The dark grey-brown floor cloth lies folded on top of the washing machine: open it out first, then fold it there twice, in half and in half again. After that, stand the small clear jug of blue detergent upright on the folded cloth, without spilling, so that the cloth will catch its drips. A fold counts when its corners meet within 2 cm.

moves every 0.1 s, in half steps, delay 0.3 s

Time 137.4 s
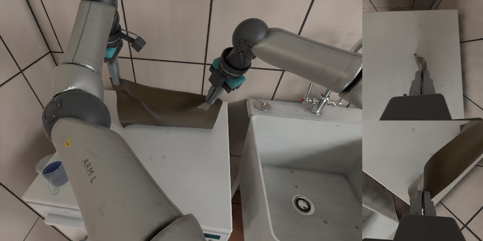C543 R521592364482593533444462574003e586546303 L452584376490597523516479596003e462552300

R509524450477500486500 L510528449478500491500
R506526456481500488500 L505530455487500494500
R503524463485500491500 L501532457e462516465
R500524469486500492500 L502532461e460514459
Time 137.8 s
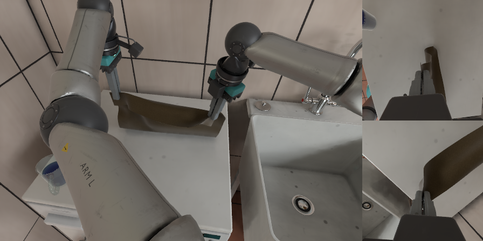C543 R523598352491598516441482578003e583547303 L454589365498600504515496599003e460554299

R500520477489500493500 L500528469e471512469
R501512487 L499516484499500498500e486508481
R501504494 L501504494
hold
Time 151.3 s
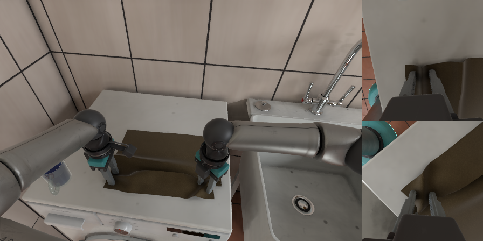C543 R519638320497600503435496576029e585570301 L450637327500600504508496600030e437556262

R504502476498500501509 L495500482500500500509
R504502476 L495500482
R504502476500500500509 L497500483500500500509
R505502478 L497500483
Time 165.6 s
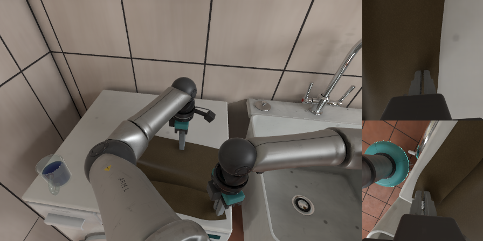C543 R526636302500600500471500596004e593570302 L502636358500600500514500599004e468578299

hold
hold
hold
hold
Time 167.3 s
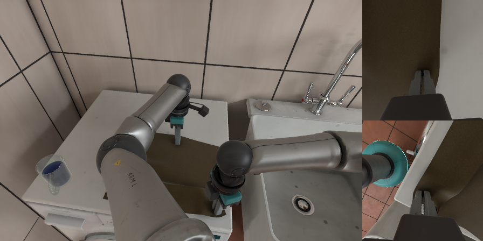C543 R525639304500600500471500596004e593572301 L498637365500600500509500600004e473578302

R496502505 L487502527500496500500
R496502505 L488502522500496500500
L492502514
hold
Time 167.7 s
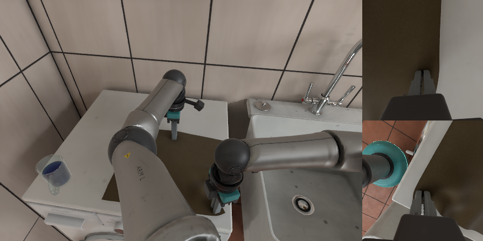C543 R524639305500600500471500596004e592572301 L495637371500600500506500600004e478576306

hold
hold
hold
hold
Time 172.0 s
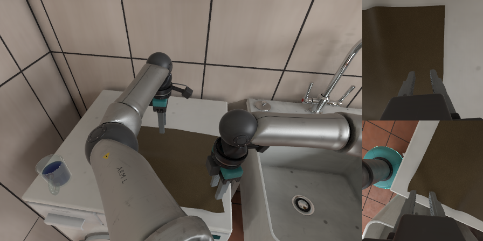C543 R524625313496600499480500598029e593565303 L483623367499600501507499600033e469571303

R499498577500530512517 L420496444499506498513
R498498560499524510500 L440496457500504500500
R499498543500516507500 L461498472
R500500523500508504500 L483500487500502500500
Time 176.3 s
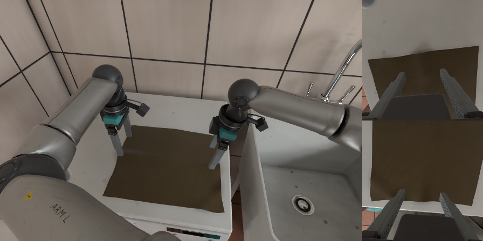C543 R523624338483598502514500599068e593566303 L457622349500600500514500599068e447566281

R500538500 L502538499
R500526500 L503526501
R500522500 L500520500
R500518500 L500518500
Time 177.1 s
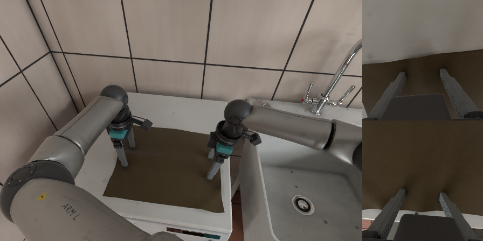C543 R524638338483598502514500599068e592573301 L457637349500600500514500599068e448571281

hold
hold
L498502501
hold
L500502500
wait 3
R500504500497500499489 L500502500498500501489
R500502500497500499490 L500502500498500501490
R500502500500500500490 L500502500499500498490
R502502499500500500490 L500502500
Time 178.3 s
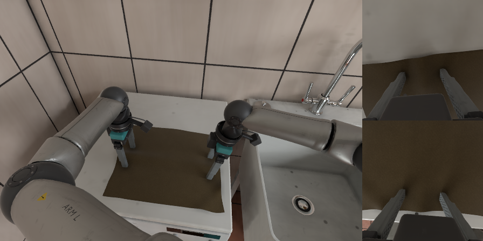C543 R524638338483598503514499599068e592573301 L457638349500600501514499599068e448571281

R502502499500500500490
R500502500498500501494
L500502500498500501490
L500502500498500501490
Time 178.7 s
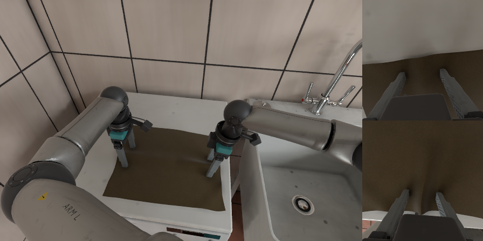C543 R524638338483598503514499599049e592573301 L457637349500600500514500599067e449571282

L500502500500500500490
L499502498500500500495
hold
R499502498499500498503
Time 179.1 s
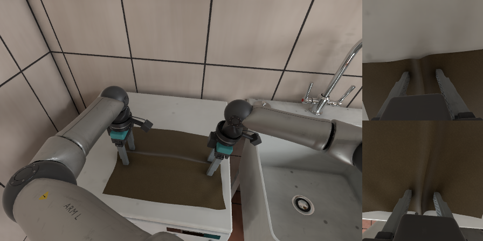C543 R524638338482598503514500599043e592573301 L458637349500600500514500599049e449571282

R499502498499500498490 L500502500500500500490
R500502500500500500500
hold
hold
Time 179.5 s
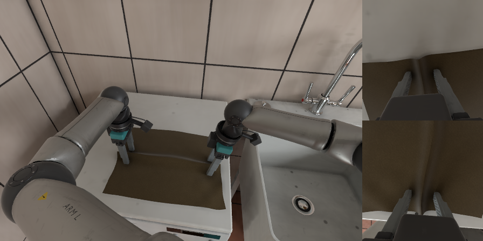C543 R524638338483598502514500599045e591573301 L458638349500600500514500599044e449571282

R500502500500500500490 L500502500500500500490
hold
R500502500500500500497 L500502500500500500496
hold
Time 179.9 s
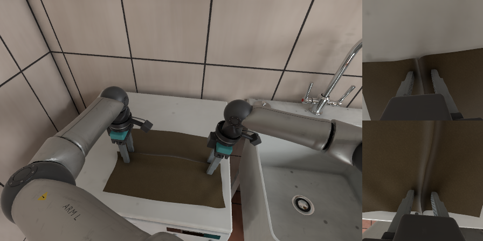C543 R524638338483598503514500599033e592573301 L457638349500600500514500599034e448571281

R500502500500500500490 L500502500500500500490
hold
R500502500499500498497 L498500501500500500497
hold
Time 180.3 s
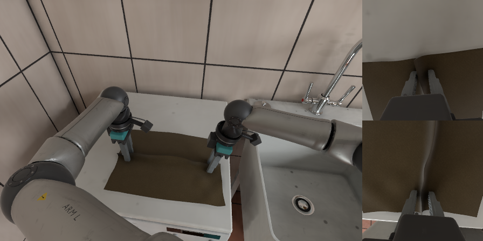C543 R524638338483598503514500599022e592573301 L458638349500600500514500599021e448571281

L500502500
hold
R499500498498500501495 L500500500500500500495
R499500498498500501495 L500500500499500498495
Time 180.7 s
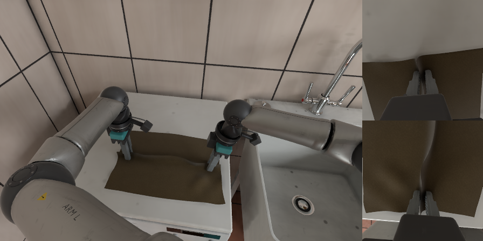C543 R524638338483599503514500599011e591573301 L457637349500600500514500599010e448571281

hold
L501500502500500500500
hold
hold
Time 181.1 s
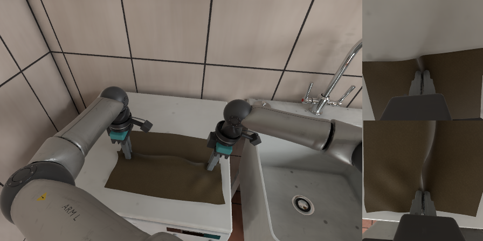C543 R524638338483599502514500599003e591573301 L457637349500600500514500599003e448571281

hold
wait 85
R501478502 L497478499
R503452501 L496452500
R503434501 L494432502
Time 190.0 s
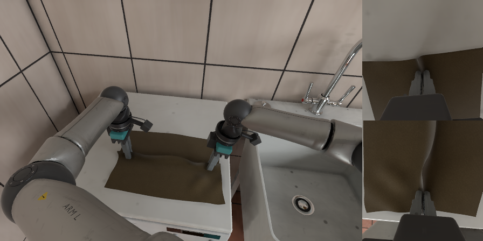C543 R524638338483599502514501599003e591573301 L458637349500600500514500599003e449571282

R502426499 L495426503
R501424502 L495424503
R501426502500500500500 L497426502
R503430501 L498430501
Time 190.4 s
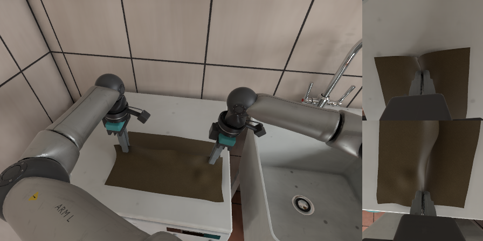C543 R524627338483598502514500599003e593569302 L456626349500600500514500599003e447568281

R502434499e503458505 L500434500
R500434500 L500434500
R500436500 L501436502e504474514
R498446501 L501446502e504478510
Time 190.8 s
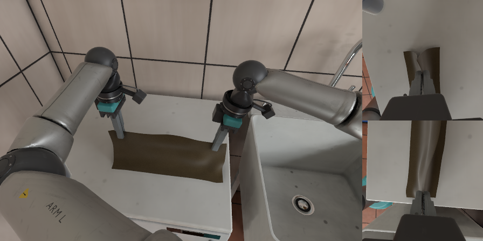C543 R524612338483598502514500599003e594561304 L456611349500600500514500599003e447564282

R500460500 L500460500
R500478500 L500478500
R500494500
hold
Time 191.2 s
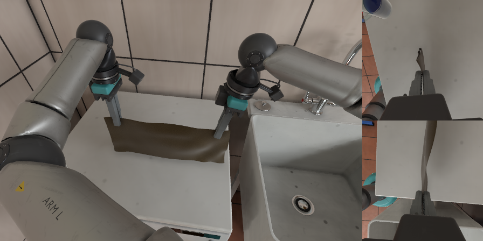C543 R524599338483598502514500599003e593553304 L456598349500600500514500599003e448559284

hold
hold
hold
hold
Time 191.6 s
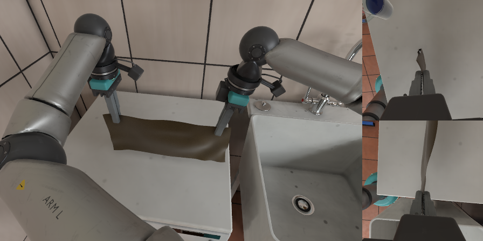C543 R524597338483598502514501599003e593551304 L456596349500600500514500599003e448559285

hold
hold
hold
hold
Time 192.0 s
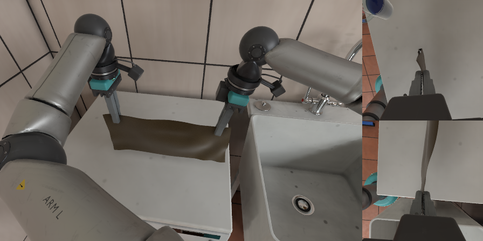C543 R524597338483598502514501599003e593551304 L456596349500600500514500599003e448559285

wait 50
R503498524511500498500 L502500525509500499500
R507500552522500498500 L505500549519500497500
R510500569530500495500 L508500566528500496500
R511502578533500496500 L509500575533500496500
R511502581535500495500 L510502576536500497500
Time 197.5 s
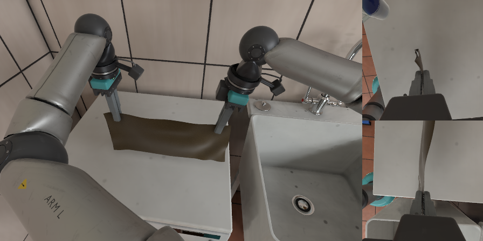C543 R525597342483598507514495599003e593551304 L456596353501600505514495599003e448559286

R512506580535500495500 L510504576536500497500
R509506575528500496500 L509506575530500495500
R510510569522500498500 L509508570524500497500
R509514567522500498500 L508514566522500498500
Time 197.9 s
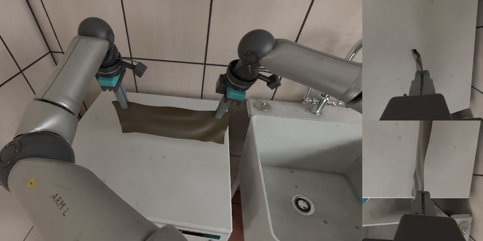C543 R527597359487594531513471595003e592550304 L458597368503596528513471595003e450561287

R508516558522500498500 L507516557522500498500
R501518521515500498500e507504500 L501518521515500498500
R497522481 L497522481e473504465
R495522458503500501500 L495522458503500501500
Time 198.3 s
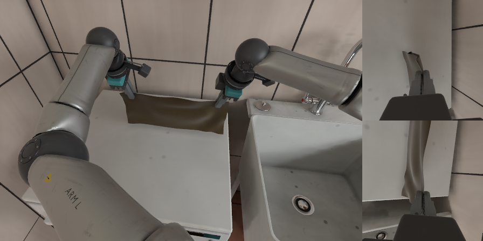C543 R529600374489588547512455588003e590552304 L460599383506589545512455588003e453564290

R495520454 L494520452
R495520454 L494522452
R494520452 L494520452
R492520450 L494520452
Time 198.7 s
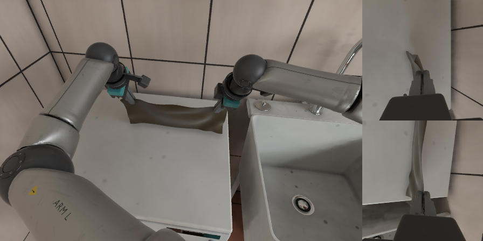C543 R529604370489585551512450586003e593553304 L460603379506587550512450586003e449565285

R495520454500502500500 L494520452
R495522454 L495522454
R495522454502500499500 L495522454502500499500
R493522455 L495522454503502498500
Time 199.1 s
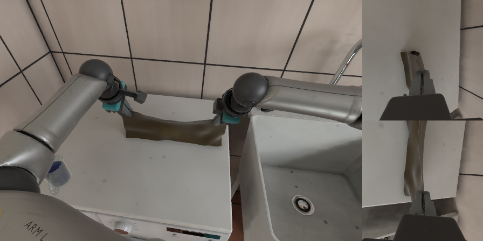C543 R527609359489585551512450586003e597555304 L458608369506586550512450586003e442563274

R494522457504500500500 L495522454503502498500
R494524457 L494524457503500498500
R495526458504500500500 L495526458504500500500
R494530461504500500500 L493530459504500500500
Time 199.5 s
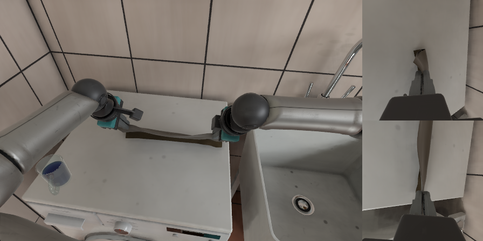C543 R526614349490584553512449585003e599558304 L457613359507586551512448585003e438556264

R493532462506500498500 L494532461504500500500
R494530468506500498500 L496528467506500498500
R496526474504500500500 L497524473
R498514485 L499514484502500499500
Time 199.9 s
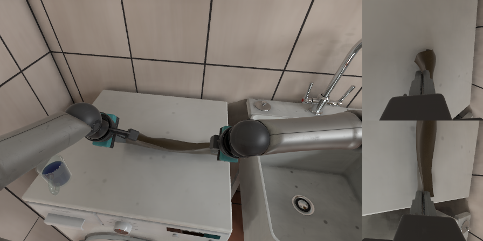C543 R525620341490582556512445583003e599562304 L455619350507584554511445583003e436548256

hold
R500500500
hold
hold
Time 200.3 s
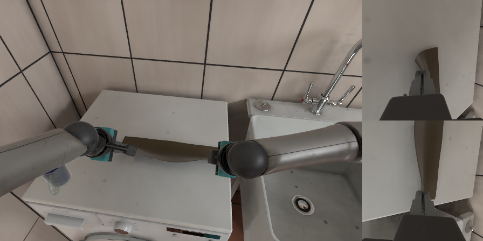C543 R524624336490581558511443581003e597566303 L455623345508582557511443581003e436543253

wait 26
R499510491504500500500 L497512492504500500500
R497522481509500499500e489510497 L495524482509500499500
R496528474511500498500e483514496 L497528476511500498500
R495526477509500499500 L497526476511500498500
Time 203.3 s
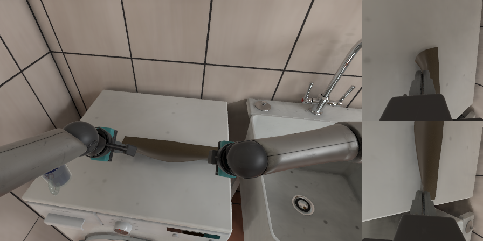C543 R524624336490581558511443581003e597566303 L455623346508582557511443581003e436543253

R496526479506500498500 L500524477
R496522479504500500500 L500520477503500498500
R499518479 L496518479
R498514482500500500508 L498514482500500500508
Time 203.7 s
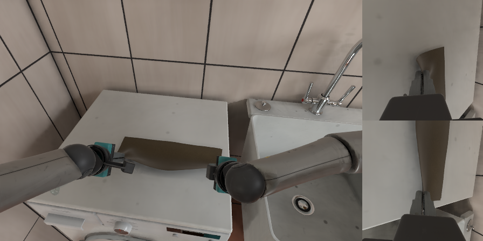C543 R523630331491576564511437577003e595569302 L454630341508578563511437577003e436542251

L500506493
R501500502500500500511 L501500502500500500515
R503494508 L500496507
R503494508 L500494507
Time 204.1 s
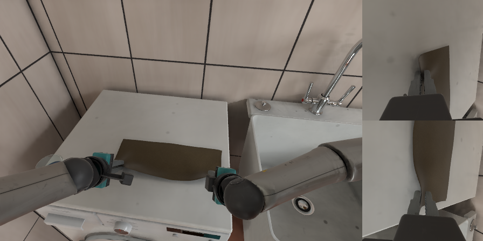C543 R523634327491576565510436576011e593572301 L454633337509577563510436576009e435543249

R500496504
hold
L500500500
hold
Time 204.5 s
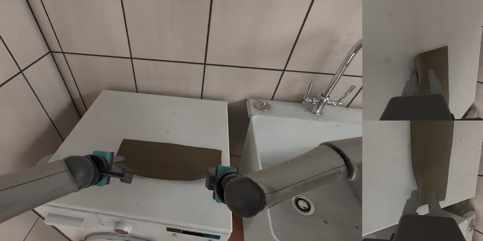C543 R523633328491576565511436576020e593571302 L454632338509577563510436576020e436542249

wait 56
R496498479 L497498481
R493496459 L494496461
R494486452 L494484457494500502500
R495476458 L494474464488500503500
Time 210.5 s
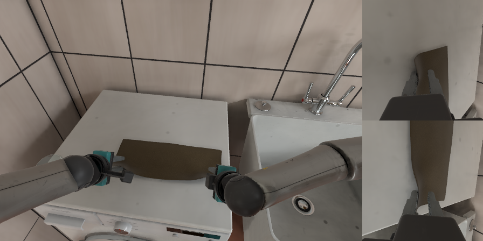C543 R523633328491576565511436576020e593571302 L454632338509577563510436576020e436542249

R501458476e492478505 L496466479482500505500
R504442491 L497458492479500504500e525426532
R514440503496500500500 L501458502474502504500e521446529
R535444514486502504500 L506464510473506505500e509482522
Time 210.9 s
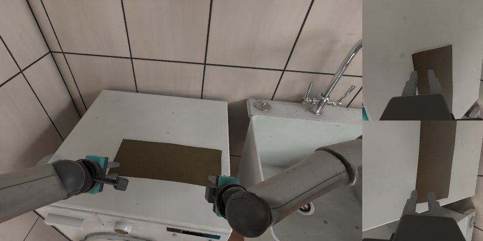C543 R522629318491576565511436576020e591572301 L452628329507581559511441580020e437535245

R555450524475502509500 L513474513471510506500
R571458531470502512500 L516484518472516508500
R579462535467502511500 L517492523472522508500
R579464535467500511500 L519498523473524510500
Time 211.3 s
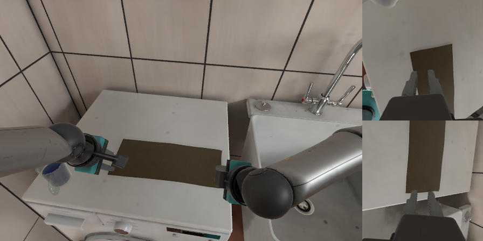C543 R527616320490580559513442580020e596565303 L453620330505591542516458589020e441524251

R575464533467500511500 L520502521478522509503e484616534
R565470528473502510500 L517500515484520508500
R552476522476502508500 L508498509490514506500
R549478521478502507500 L506502506492514505504
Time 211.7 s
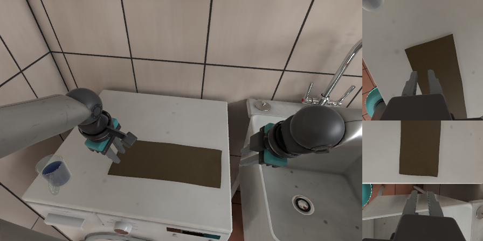C543 R543608327482591538518465592020e619560300 L457618334504598522533478592020e438535258

R560472524476502508500 L518500510493522504500
R567470528473502510500 L524500511496530505505
R554474523476500508500 L525500510498534504500
R536482515484500505500 L526502507498536504505
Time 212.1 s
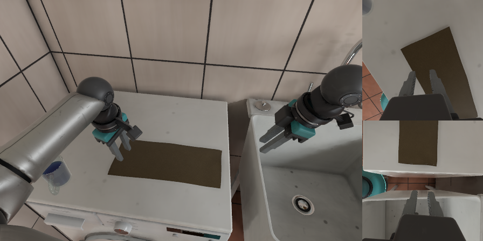C543 R555602332476595521521484596020e631558295 L460618336503599514545487588027e438563262

R517492508492500503500 L528502506497534502500
R507498503 L530502507497534502504
L529504508497534502500
L528504506498534504505
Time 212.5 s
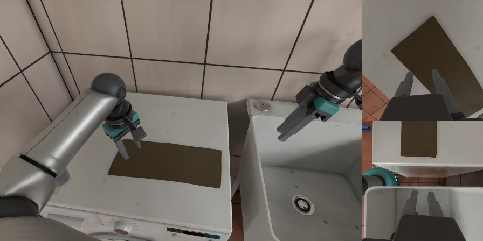C543 R566596336471595507522500598020e636556293 L465618338503599511567490574037e441570268

L528502506498534504500
L529502505497536502505
L530502507497536502500
L528502506497534502505
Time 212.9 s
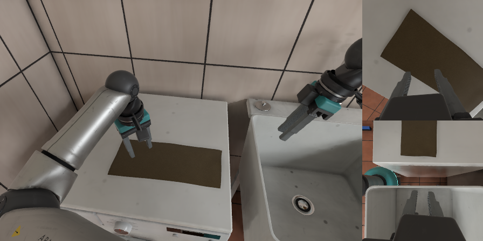C543 R566596336471595507522500598020e636556292 L472619340503600508583493555046e445574273

L528504506497534502500e514504522
L528504506497534502505e511496521
L530502507498534504500e511496521
L530502507498534504505
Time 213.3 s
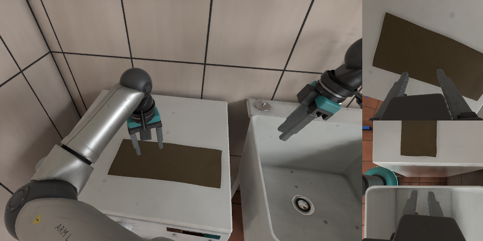C543 R566596336471595507522500598020e636556292 L478619341503600504595496531056e449577278

L528502506497534502500e514502519
L526502507498534501500e512494519
L522502505498528501500e508490516
L517502504498520501500e509496514
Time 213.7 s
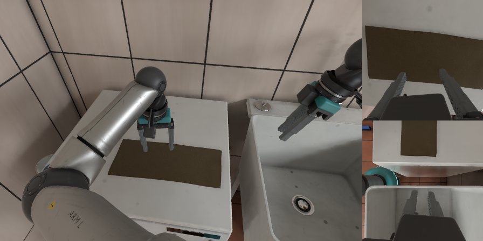C543 R566596336471595507522500598020e636556293 L484620342501600502600499505066e452577283

L508500502
L503500501500502500503
hold
hold
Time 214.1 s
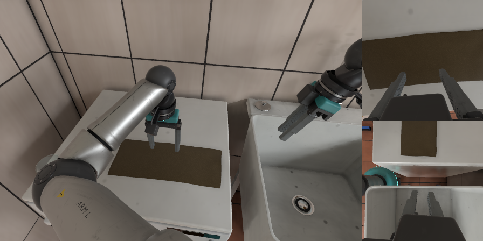C543 R566596337471595507522500598020e636556293 L489620343500600500599500487066e454575287

hold
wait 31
L501520502
L504538502
L504548502
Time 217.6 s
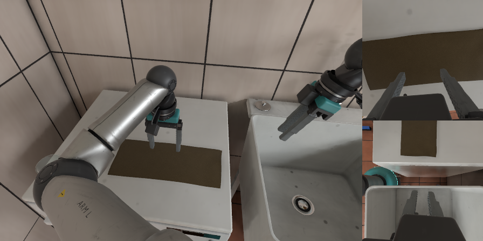C543 R566596336471595507522500598020e636556292 L489620343500600500599500487069e454576287

L504548502500498500500
L504542502
L501534502
L501526502
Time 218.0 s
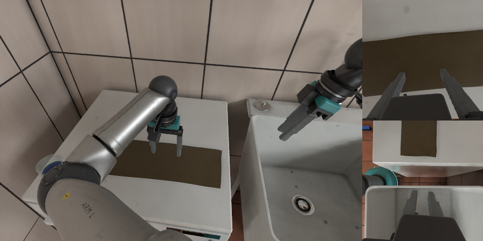C543 R566596336471595507522500598020e636556292 L489628344500600500599500487069e455578286

L502522499
L500520500
L500516500
L500510500
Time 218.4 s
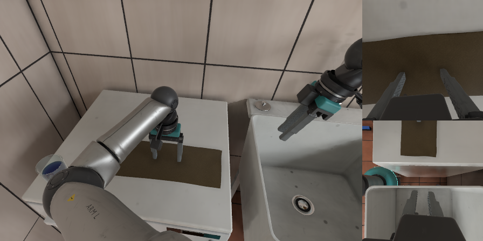C543 R566596336471595507522500598020e636556292 L490635344500600500599500487069e456581286

hold
R500500500 L500504500500500500497
hold
hold
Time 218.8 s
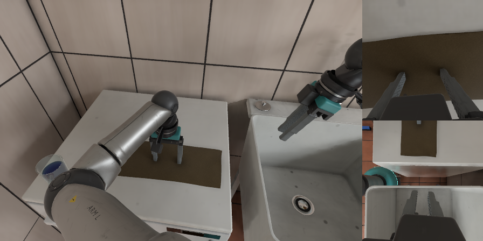C543 R566596336471595507522500598020e636556292 L490637344500600500599500488069e456582285

hold
hold
L499504498500500500490
hold
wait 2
